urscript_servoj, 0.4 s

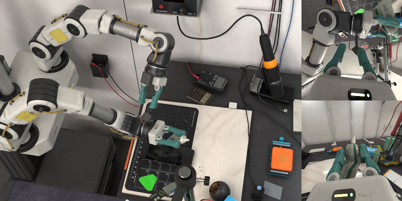R joints 7 34 19 111 22 -67 144, 632 -160 177, 97 -23 13, -25 -94 22, 34. L joints -13 39 5 51 -138 -87 -103, 525 -89 259, -15 -69 -71, 90 -40 19, 29. Torso joints 474. Camera 812 -911 1493, -19 55 -82, 98 21 -8
servoj([0.1269, 0.5917, 0.3332, 1.9325, 0.3830, -1.1628, 2.5127]) # right
rq_move(135) # right
servoj([-0.2244, 0.6846, 0.0862, 0.8822, -2.4164, -1.5247, -1.7973]) # left
rq_move(153) # left
set_torso([0.474])

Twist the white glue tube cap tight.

servoj([0.0556, 0.8620, 0.4659, 1.3677, 1.1838, -1.0068, 2.1321]) # right
rq_move(255) # right
servoj([-0.2291, 0.7136, 0.0819, 0.7526, -2.4144, -1.6014, -1.7303]) # left
